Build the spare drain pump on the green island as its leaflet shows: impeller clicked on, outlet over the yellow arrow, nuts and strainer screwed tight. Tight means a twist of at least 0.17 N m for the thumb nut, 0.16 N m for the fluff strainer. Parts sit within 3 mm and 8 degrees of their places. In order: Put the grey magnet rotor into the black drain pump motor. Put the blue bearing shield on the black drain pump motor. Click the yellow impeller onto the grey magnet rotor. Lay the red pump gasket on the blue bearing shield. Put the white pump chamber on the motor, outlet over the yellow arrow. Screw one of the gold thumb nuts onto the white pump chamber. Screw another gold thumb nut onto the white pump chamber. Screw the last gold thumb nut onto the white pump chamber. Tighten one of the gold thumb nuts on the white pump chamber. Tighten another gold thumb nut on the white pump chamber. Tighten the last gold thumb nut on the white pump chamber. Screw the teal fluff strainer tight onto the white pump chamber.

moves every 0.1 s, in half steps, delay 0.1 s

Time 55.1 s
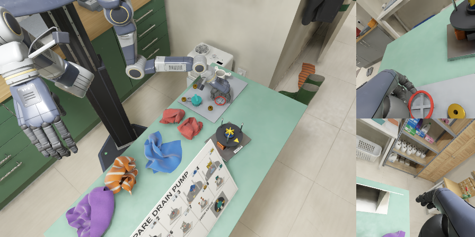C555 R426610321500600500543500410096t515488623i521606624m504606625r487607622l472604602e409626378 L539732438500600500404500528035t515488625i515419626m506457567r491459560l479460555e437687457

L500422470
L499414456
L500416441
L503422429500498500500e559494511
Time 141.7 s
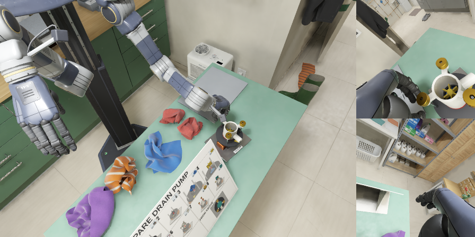C555 R426610322500600500544500410096t515488623i521606624m504606625r487607622l472604602e409626379 L532706390500600500422500437023t514470624i523431626m506435625r490460566l478460559e473675438

L512498517
L466498561
L442498565
L450496532
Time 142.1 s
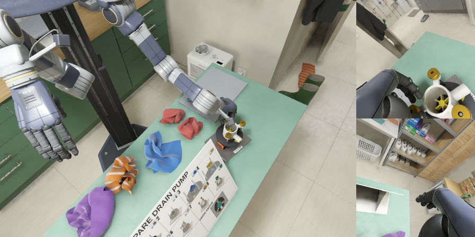C555 R426611320500600500543501410096t515488623i521606624m504606625r487607622l472604602e409626378 L535706390500600500422500438023t518474625i524436625m506435625r490460566l478460559e473675439

L483498483
L528502440
L541500441
L513498489i500505499
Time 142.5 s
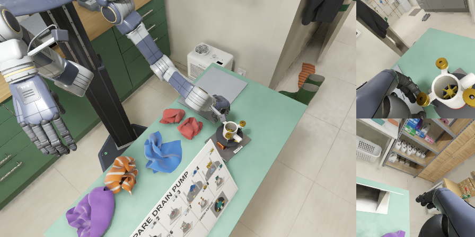C555 R426610322500600500544500410096t515488623i521606624m504606625r487607622l472604602e409626379 L532706389500600500422500437024t515472624i524431626m506435625r490460566l478460559e473675438

L490498525
L487496524m500504499
L491494512
Li500499500m500503499
